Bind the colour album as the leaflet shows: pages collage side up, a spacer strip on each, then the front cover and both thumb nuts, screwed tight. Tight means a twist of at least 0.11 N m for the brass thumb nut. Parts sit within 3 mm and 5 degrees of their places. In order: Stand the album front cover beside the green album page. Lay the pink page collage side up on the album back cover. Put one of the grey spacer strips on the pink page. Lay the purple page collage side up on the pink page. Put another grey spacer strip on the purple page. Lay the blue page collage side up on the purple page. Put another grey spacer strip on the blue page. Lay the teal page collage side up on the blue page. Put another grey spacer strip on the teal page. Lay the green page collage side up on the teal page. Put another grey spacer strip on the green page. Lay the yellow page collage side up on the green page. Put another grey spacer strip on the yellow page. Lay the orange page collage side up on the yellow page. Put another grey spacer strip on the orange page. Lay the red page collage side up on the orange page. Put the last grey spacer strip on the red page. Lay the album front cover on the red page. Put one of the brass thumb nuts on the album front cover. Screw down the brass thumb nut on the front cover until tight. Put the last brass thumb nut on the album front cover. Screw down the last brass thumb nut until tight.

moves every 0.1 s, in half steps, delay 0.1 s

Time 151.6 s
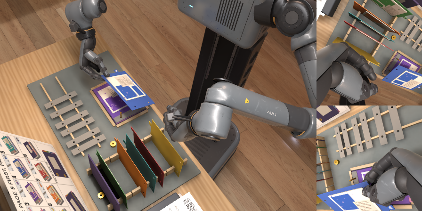C556 R466743442577533445449583478000t516542622i524554624m506553624r486543556e456651545 L519711386470536588505408539005t517464624i524442624m506442624r486442621e623693371

R468520521524510477500
R473518519523508476500
R480520514522508478500
R489522507519508479500
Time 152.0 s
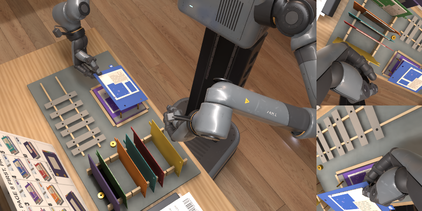C556 R459747447578528444465594499000t516542622i524554624m506553624r486543556e454658544 L519711386470536588505408539005t517464624i524442624m506442624r486442621e623693371

R495522504519508479500
R499522502516508479500
R502518501512506486500
R503512499508502491500
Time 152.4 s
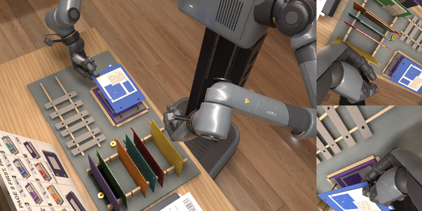C556 R458751448579524443479597512000t516542622i524554624m506553624r486543556e453664542 L519711386470536588505408539005t517464624i524442624m506442624r486442621e623693371

hold
hold
hold
R500502500
R500506500500502500500
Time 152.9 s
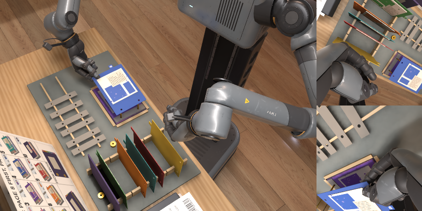C556 R458753448579522443483597515000t516542622i524554624m506553624r486543556e453666541 L519711386470536588505408539005t517464624i524442624m506442624r486442621e623693371

R499510502497502501500
R499512502
R502514501497502501500
R502514501
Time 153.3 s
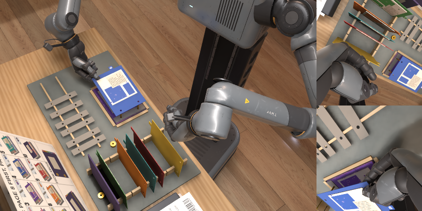C556 R458755448579522442483598514000t516542622i524554624m506553624r486543556e453668542 L519711386470536588505408539005t517464624i524442624m506442624r486442621e623693371

R502510501
R500506500499500502500
hold
hold
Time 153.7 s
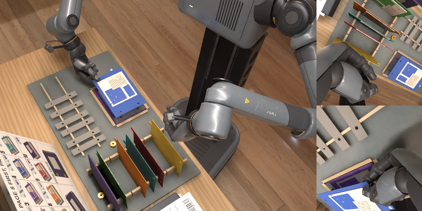C556 R458757448578522442482598513000t516542622i524554624m506553624r486543556e453669542 L519711386470536588505408539005t517464624i524442624m506442624r486442621e623693371

hold
R500500500
R500502500
R502504501
R502504501
R500504500
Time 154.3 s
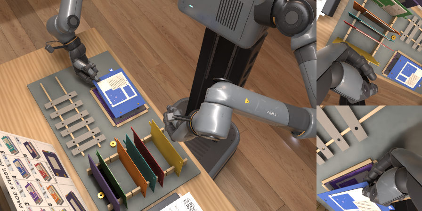C556 R458758448578522442482598513000t516542622i524554624m506553624r486543556e453669542 L519711386470536588505408539005t517464624i524442624m506442624r486442621e623693371

R500504500
R500506500
R500506500
R500504500
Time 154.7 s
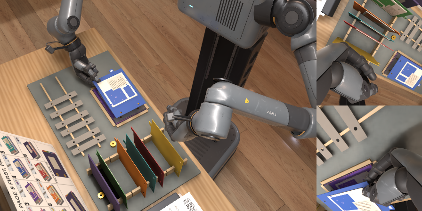C556 R458759448578522442482598513000t516542622i524554624m506553624r486543556e453670542 L519711386470536588505408539005t517464624i524442624m506442624r486442621e623693371

hold
R502502501
hold
hold
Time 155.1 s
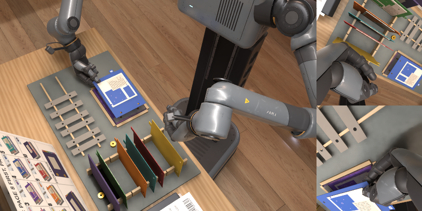C556 R458760448578522442482598513000t516542622i524554624m506553624r486543556e453671542 L519711386470536588505408539005t517464624i524442624m506442624r486442621e623693371

hold
hold
Rt507529485i499482492
hold
R499500502
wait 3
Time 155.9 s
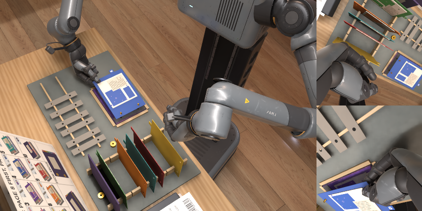C556 R458760448578522442482598513000t517542623i524553624m506553624r486543556e454671542 L519711386470536588505408539005t517464624i524442624m506442624r486442621e623693371

R501500498
R501500498502500501500
R501502498503500502500
R501502498503500502500
R502502497503500502500
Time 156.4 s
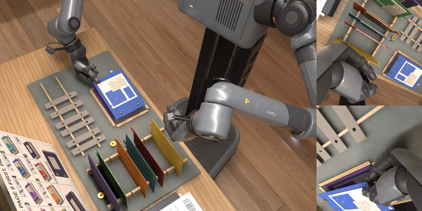C556 R458760448578524442481597515000t517542623i524553624m506553624r486543556e453671541 L519711386470536588505408539005t517464624i524442624m506442624r486442621e623693371

R501504498504500505500
R501504498504500505500
R501504498505500503500
R501502498503500502500
